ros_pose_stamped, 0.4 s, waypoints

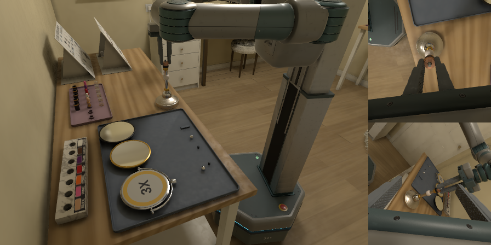R 435 -334 307, -10 94 -33, 61 32 72, 128. L 534 -109 224, 0 0 -100, 97 23 0, 24. Base. Camera 561 920 614, -9 -81 -58, -99 11 0
right_pose: {position: {x: 0.4348, y: -0.3337, z: 0.3074}, orientation: {x: -0.239, y: -0.781, z: -0.531, w: 0.226}}
right_gripper: {position: 0.1280}
left_pose: {position: {x: 0.5337, y: -0.1094, z: 0.2237}, orientation: {x: 0.619, y: 0.785, z: -0.001, w: 0.000}}
left_gripper: {position: 0.0240}
base: {forward: 0.0000, left: 0.0000, turn_left: 0.000}

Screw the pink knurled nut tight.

right_pose: {position: {x: 0.4349, y: -0.3338, z: 0.3073}, orientation: {x: -0.239, y: -0.781, z: -0.531, w: 0.225}}
left_pose: {position: {x: 0.5334, y: -0.1081, z: 0.2218}, orientation: {x: 0.451, y: 0.892, z: -0.001, w: 0.000}}
left_gripper: {position: 0.0360}
